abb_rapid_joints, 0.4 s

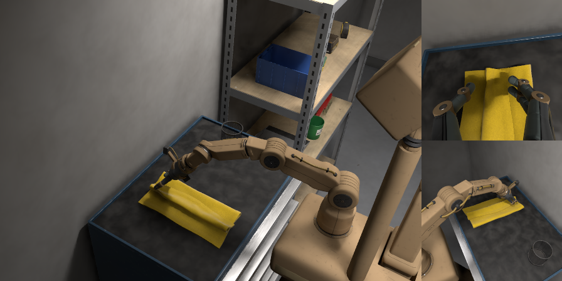R joints -15 62 50 -10 34 98, 606 150 60, 61 16 -78, 4 -99 -17, 52, tips 0 -34 123, 10 33 124, -10 33 124. Torso joints 530. Camera -66 1009 1176, 38 -66 -65, -85 -53 4
MoveAbsJ [-15.4,62.4,49.8,-9.6,33.6,98.3], vmax, fine, tool0;
g_MoveTo 52.4;
Set_thumb [0.0,-34.0,122.7];
Set_index [9.7,32.7,123.7];
Set_middle [-9.7,32.9,123.5];
Set_torso [530.0];

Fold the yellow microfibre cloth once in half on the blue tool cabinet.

MoveAbsJ [-7.9,63.1,46.2,15.4,45.7,65.8], vmax, fine, tool0;
g_MoveTo 54.5;
Set_thumb [0.0,-35.1,122.6];
Set_index [9.7,34.0,123.6];
Set_middle [-9.7,34.0,123.5];
